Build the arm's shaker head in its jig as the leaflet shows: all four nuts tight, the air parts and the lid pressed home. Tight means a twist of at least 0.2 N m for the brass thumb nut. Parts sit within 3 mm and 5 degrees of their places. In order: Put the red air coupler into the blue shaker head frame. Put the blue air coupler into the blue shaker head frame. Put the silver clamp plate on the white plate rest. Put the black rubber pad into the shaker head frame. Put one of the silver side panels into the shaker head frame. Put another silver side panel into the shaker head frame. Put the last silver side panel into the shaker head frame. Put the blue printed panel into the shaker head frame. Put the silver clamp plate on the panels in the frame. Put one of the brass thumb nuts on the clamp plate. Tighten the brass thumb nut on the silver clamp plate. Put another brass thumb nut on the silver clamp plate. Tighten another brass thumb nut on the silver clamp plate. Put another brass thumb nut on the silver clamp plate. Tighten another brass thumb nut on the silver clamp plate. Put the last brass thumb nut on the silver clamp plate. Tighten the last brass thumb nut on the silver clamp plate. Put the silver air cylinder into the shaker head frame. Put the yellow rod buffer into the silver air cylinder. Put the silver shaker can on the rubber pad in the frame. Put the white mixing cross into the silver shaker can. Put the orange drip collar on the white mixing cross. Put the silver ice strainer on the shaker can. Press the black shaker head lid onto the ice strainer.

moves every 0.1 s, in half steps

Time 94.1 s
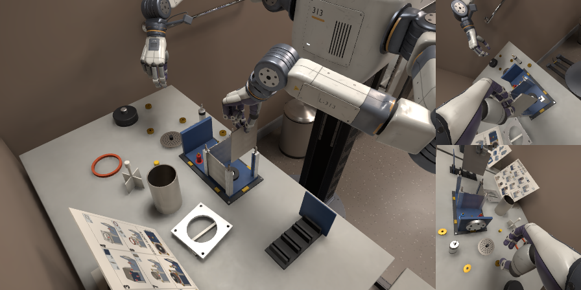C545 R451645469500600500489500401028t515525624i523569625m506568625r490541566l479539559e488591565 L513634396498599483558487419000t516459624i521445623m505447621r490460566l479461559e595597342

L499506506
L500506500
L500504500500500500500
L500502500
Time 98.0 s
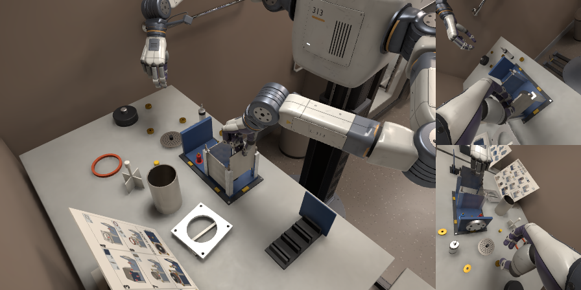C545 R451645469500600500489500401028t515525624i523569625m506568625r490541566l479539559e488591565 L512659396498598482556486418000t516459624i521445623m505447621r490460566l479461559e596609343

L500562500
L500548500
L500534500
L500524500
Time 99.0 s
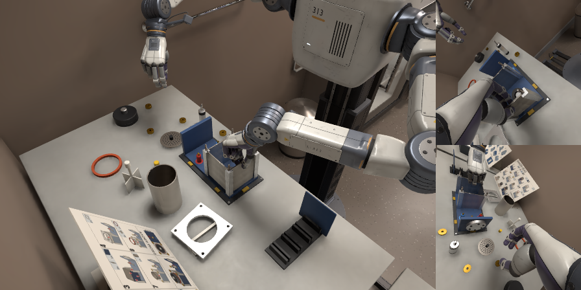C545 R451645469500600500489500401028t515525624i523569625m506568625r490541566l479539559e488591565 L512670396498598482556487418000t516460624i521445623m505447620r490460566l479461559e596615345

L500488500t500502500i500498500m500498500
L500474500t500504500i500496500m500496500
L500464500
L500464500t500503500i500498500m500498500
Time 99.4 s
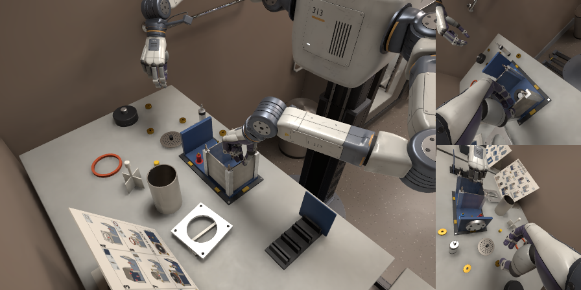C545 R451645469500600500489500401028t515525624i523569625m506568625r490541566l479539559e488591565 L512665396498598482556487418007t516464624i521441623m505443621r490460566l479461559e596613344

L500476500t500505500i501499501m501498502
Lt499505501i502497502m501496504
Li502497502m501495504
Li502497501
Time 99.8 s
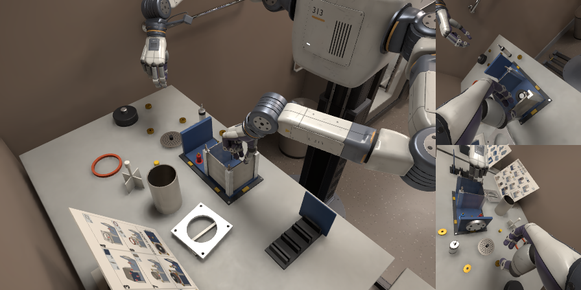C545 R451645469500600500489500401028t515525624i523569625m506568625r490541566l479539559e488591565 L512663396498598482556487418016t515469625i523438625m506438625r490460566l479461559e596612344

Lt500501500m501498501
L504494499500496500500e502492498
L507484495500492500500m500499500e511484492
L516476487500484500500m500499500
L527474481500472502500
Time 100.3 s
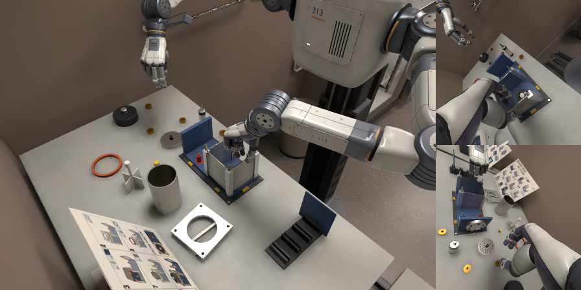C545 R451645469500600500489500401028t515525624i523569625m506568625r490541566l479539559e488591565 L513661395498598482559487420017t515469624i524437625m506437625r490460566l479461559e598610343

L542476471500458502500
L556478460498444502500
L566486450498434502500
L576496444498424502500
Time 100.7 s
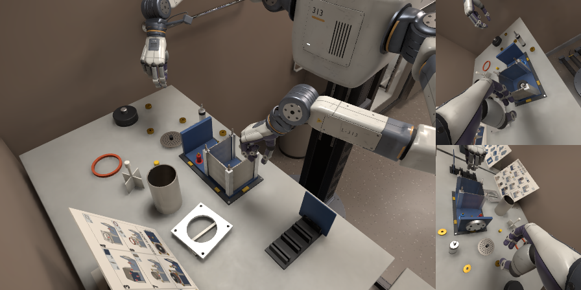C545 R451645469500600500489500401028t515525624i523569625m506568625r490541566l479539559e488591565 L524656387503598482584487448018t515469624i524437625m506437625r490460566l479461559e612607339

L579506442498418500500
L579508442498416500500
L581510439496416501500
L581510439496416499500e566498505
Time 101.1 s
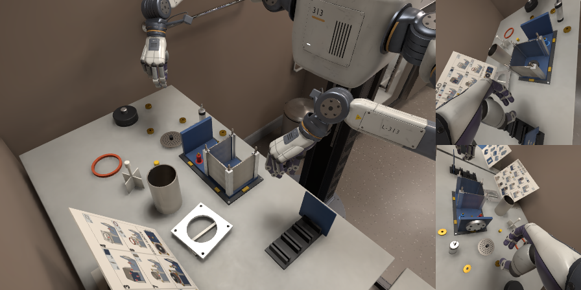C545 R451645469500600500489500401028t515525624i523569625m506568625r490541566l479539559e488591565 L541658375512598485599488503018t515469624i524437625m506437625r490460566l479461559e630608338

L577512442498420498500e558496506
L570514447498428498500e548494506
L557516456498440498500
L545518464498452498500
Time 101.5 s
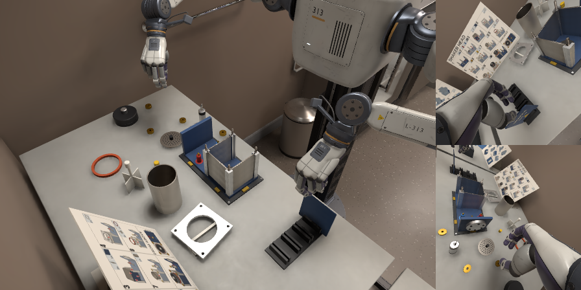C545 R451645469500600500489500401028t515525624i523569625m506568625r490541566l479539559e488591565 L555660365518598492586489551018t515469624i524437625m506437625r490460566l479461559e641607340

L530516476498468498500
L518516487500482498500
L509512494500490498500
L504508497
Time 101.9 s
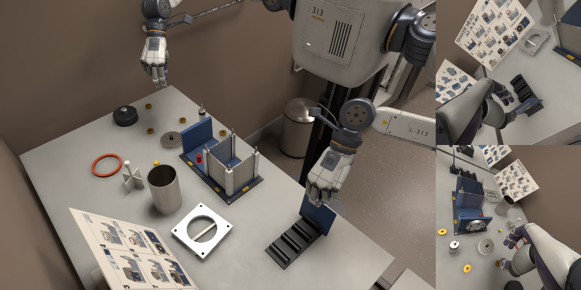C545 R451645469500600500489500401028t515525624i523569625m506568625r490541566l479539559e488591565 L560663362519598494576489564018t515469624i524437625m506437625r490460566l479461559e643608340

L500504500
hold
L500502500
hold
hold
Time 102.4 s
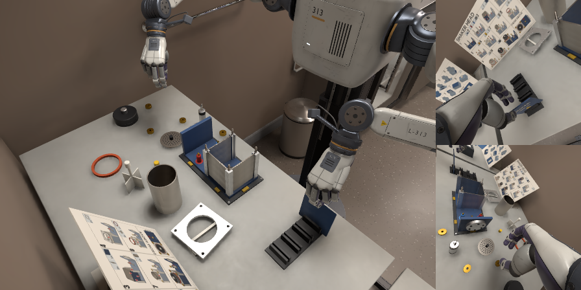C545 R451645469500600500489500401028t515525624i523569625m506568625r490541566l479539559e488591565 L560664361520598494576489564018t515469624i524437625m506437625r490460566l479461559e643608340

hold
L500512500500502500500
L500524500500504500500
L502534500
L500534500500502500500
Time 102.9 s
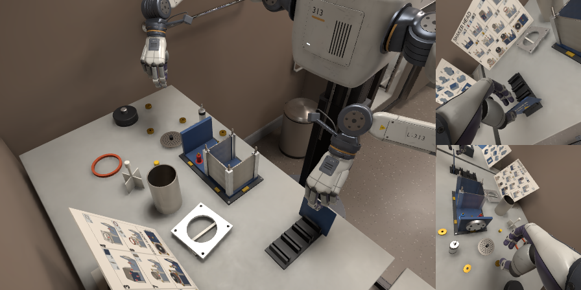C545 R451645469500600500489500401028t515525624i523569625m506568625r490541566l479539559e488591565 L560667361520598494577488563018t515469624i524437625m506437625r490460566l479461559e644610341

L500532500
L500526500
hold
hold
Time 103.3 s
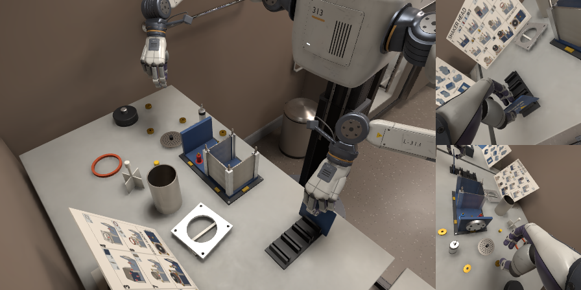C545 R451645469500600500489500401028t515525624i523569625m506568625r490541566l479539559e488591565 L560673361520598494577488563018t515469624i524437625m506437625r490460566l479461559e644612341

L500500500
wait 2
Lt500493499i498506498m499506497
hold
Lt501493499m499506497
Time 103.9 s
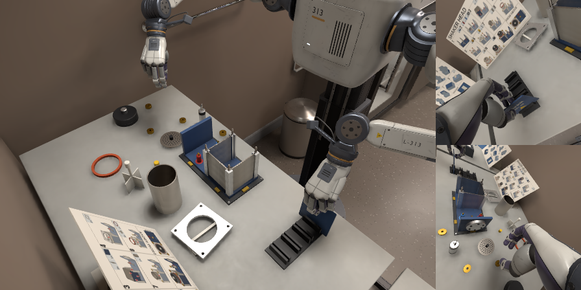C545 R451645469500600500489500401028t515525624i523569625m506568625r490541566l479539559e488591565 L560673361520598494577488563012t515466624i523440624m506440624r490460566l479461559e644612341

Lt501493499i499504499m499505498
Lt501493499i499504499m499504498
Lt501493499i499504499m499504499
Lt501492498i500504498m500504498
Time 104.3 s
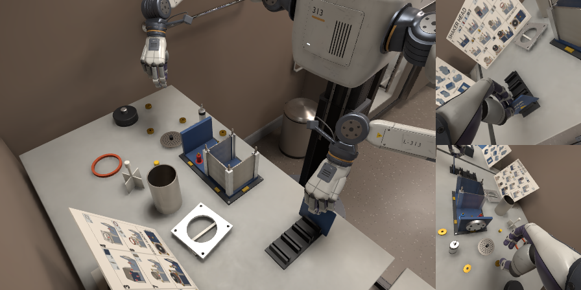C545 R451645469500600500489500401028t515525624i523569625m506568625r490541566l479539559e488591565 L560673361520598494577488563000t516460624i521445623m504445621r490460566l479461559e644612341

Lt501490497i500505498m500504498
Lm500505498
hold
hold
L500480500m501505497
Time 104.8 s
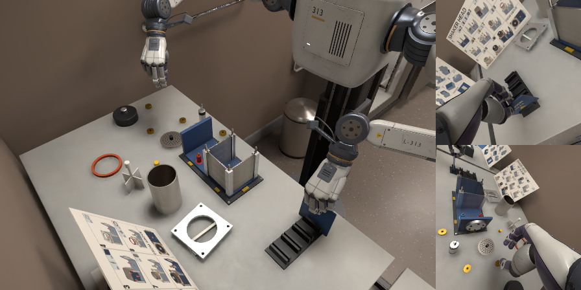C545 R451645469500600500489500401028t515525624i523569625m506568625r490541566l479539559e488591565 L560673361520598494577488563000t516459624i522445623m504446622r490460566l479461559e644612341

L500460500
L500448500
L500452502
L500470500
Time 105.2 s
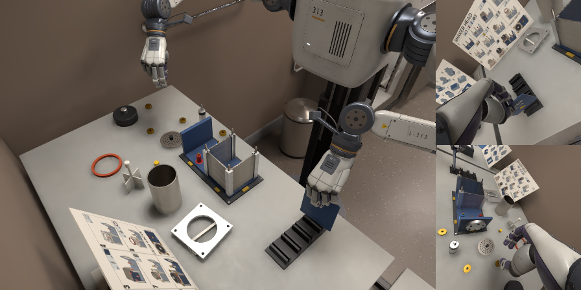C545 R451645469500600500489500401028t515525624i523569625m506568625r490541566l479539559e488591565 L560664361520598494577489563000t516459624i522445623m505446621r490460566l479461559e644609341

L500488500
hold
hold
L494488503
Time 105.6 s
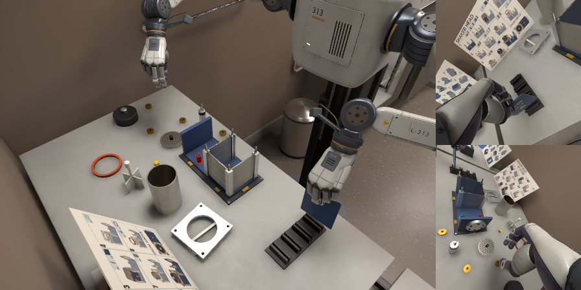C545 R451645469500600500489500401028t515525624i523569625m506568625r490541566l479539559e488591565 L560663361520598494577488563000t516459624i522445623m505446621r490460566l479461559e644608341

L487474506
L472460515e459486489
L457452524502502498500
L439444535
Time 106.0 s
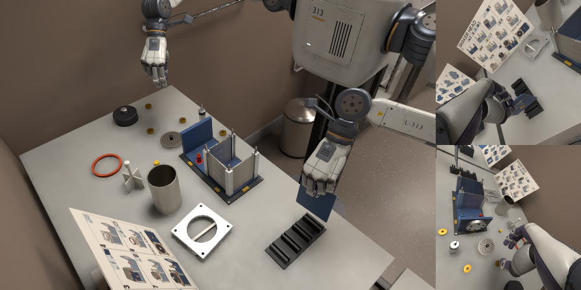C545 R451645469500600500489500401028t515525624i523569625m506568625r490541566l479539559e488591565 L556656364520598494577488562000t516459624i522445623m505446621r490460566l479461559e637606339

L425438545502502500500
L411440558502502500500
L404444567502504500500
L408448579502504500500e359468520
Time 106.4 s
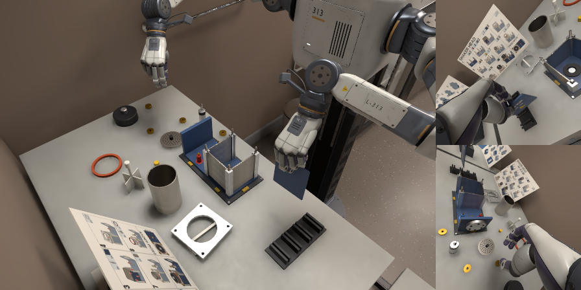C545 R451645469500600500489500401028t515525624i523569625m506568625r490541566l479539559e488591565 L539644375521598495578487561000t516459624i522445623m505446621r490460566l479461559e611604339

L416448588502504500500e367428529
Re500500500 L428450598502504500500e379404537
L435452605504504499500e390402547
L447462603e404410555
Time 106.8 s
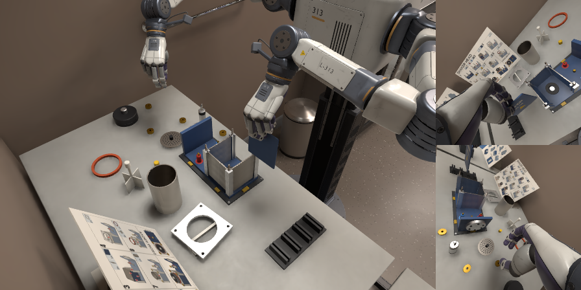C545 R451645469500600500489500401028t515525624i523569625m506568625r490541566l479539559e488592565 L523634394521598496580485558000t516459624i522445623m505446621r490460566l479461559e586588346

L455476595502502500500e414442557
L467490579502502500500e433474548
L476502563e448496539
L485512541
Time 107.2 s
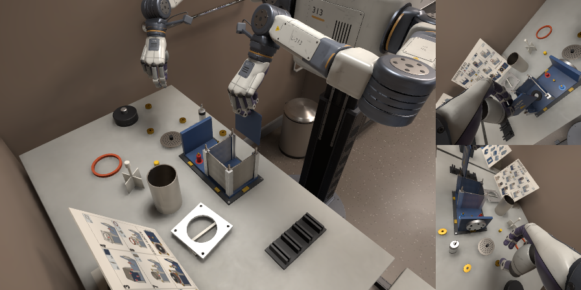C545 R451645469500600500489500401028t515525624i523569625m506568625r490541566l479539559e488592565 L516631410522598497580484557000t516459624i522445623m505447621r490460566l479461559e571580356

L490518526
L496516511
L498512502
L500508500
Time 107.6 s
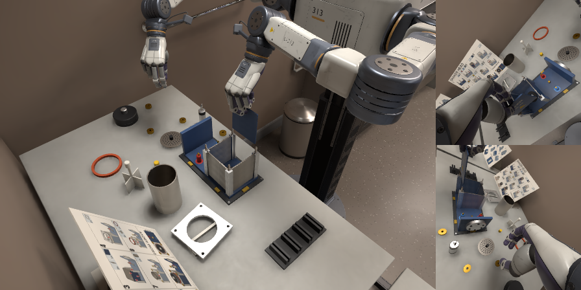C545 R451645469500600500489500401028t515525624i523569625m506568625r490541566l479539559e488592565 L514635414521598497580484557000t516459624i522445623m505447621r490460566l479461559e568582359

hold
L500502500
hold
hold
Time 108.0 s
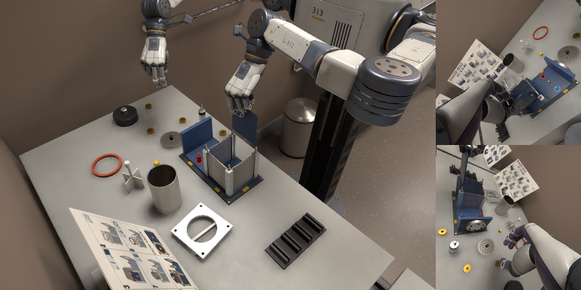C545 R451645469500600500489500401028t515525624i523569625m506568625r490541566l479539559e488592565 L514635414521598497581484557000t516459624i522445623m505447621r490460566l479461559e568582359

hold
hold
hold
hold
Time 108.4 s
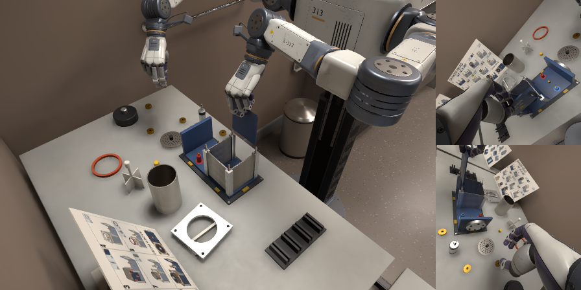C545 R451645469500600500489500401028t515525624i523569625m506568625r490541566l479539559e488592565 L514635414521598497581484557000t516459624i522445623m505447621r490460566l479461559e568582359

L500502500502504500500
L500506498504506497500
L500516498
L500524500
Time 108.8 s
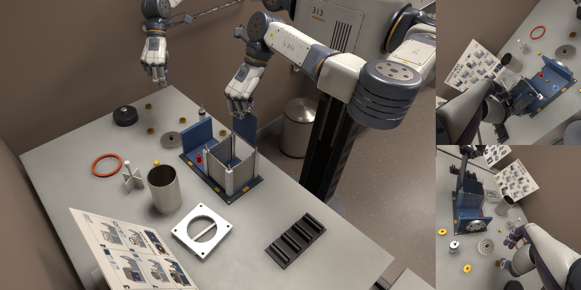C545 R451645469500600500489500401028t515525624i523569625m506568625r490541566l479539559e488592565 L514638414522597498582482555000t516459624i522445623m505447621r490460566l479461559e569584358

L500528500
L500524500
L500514500
hold
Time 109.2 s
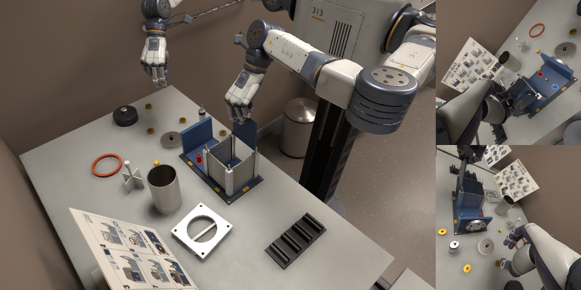C545 R451645469500600500489500401028t515525624i523569625m506568625r490541566l479539559e488592565 L514642414523597498582482555000t516459624i522445623m505447621r490460566l479461559e569586358

L500500500
hold
hold
L500500502
L500502502500498500500
